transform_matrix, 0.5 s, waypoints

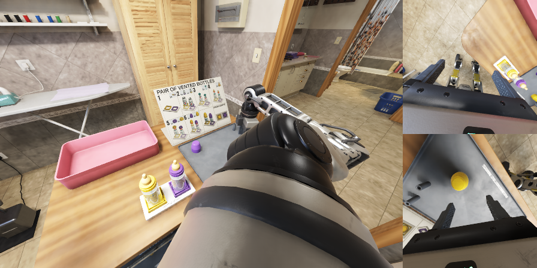R 124 -591 104, 0 0 -100, -50 87 0, 73. L 401 43 304, 0 0 -100, 0 -100 0, 110. Base. Head -63 39. Camera 79 -77 506, 36 -70 -62, -89 -45 0
right matrix: -0.866 -0.500 0.001 0.124 -0.500 0.866 0.005 -0.591 -0.003 0.004 -1.000 0.104; gripper: 0.073
left matrix: 1.000 0.002 0.001 0.401 0.002 -1.000 -0.001 0.043 0.001 0.001 -1.000 0.304; gripper: 0.110
base: 0.000 0.000 0.000
head: -1.099 0.674

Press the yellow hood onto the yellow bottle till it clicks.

right matrix: -0.751 -0.660 0.001 0.100 -0.660 0.751 -0.004 -0.628 0.002 -0.003 -1.000 0.079
